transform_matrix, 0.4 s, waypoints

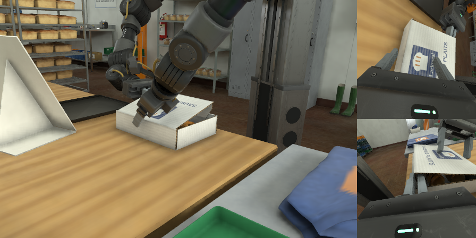R 360 44 71, -50 85 -17, 86 51 4, 8. L 426 193 71, 10 -76 -65, -79 -46 41, 92. Base. Camera 611 986 305, -31 -90 -30, -95 31 3
right matrix: -0.123 0.860 -0.495 0.360 0.131 0.509 0.851 0.044 0.984 0.040 -0.175 0.071; gripper: 0.008
left matrix: 0.608 -0.787 0.103 0.426 -0.468 -0.460 -0.755 0.193 0.642 0.411 -0.648 0.071; gripper: 0.092
base: 0.000 0.000 0.000

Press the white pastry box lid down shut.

right matrix: -0.123 0.861 -0.494 0.360 0.131 0.507 0.852 0.045 0.984 0.040 -0.176 0.069; gripper: 0.026
left matrix: 0.607 -0.788 0.106 0.426 -0.467 -0.462 -0.754 0.192 0.643 0.408 -0.648 0.070
